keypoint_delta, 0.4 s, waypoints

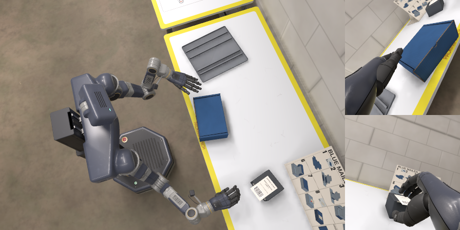R 150 1436 97, 63 55 55, 64 -77 4, 41, tips 15 16 124, 21 72 125, 4 72 125, -13 73 121, -28 75 109. L -84 1424 657, 22 97 -7, -93 23 30, 26, tips 56 -104 74, 26 -140 101, 4 -150 106, -17 -145 97, -40 -121 88. Base. Camera 2353, -10 94 33, 99 10 0

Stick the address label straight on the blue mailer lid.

R564532450528493477496497505t500506500i500500500m500500500r500500500l500500500 L500500499496501502504499500t500500500i501497496m500497496r500500500l500498497 B500500500
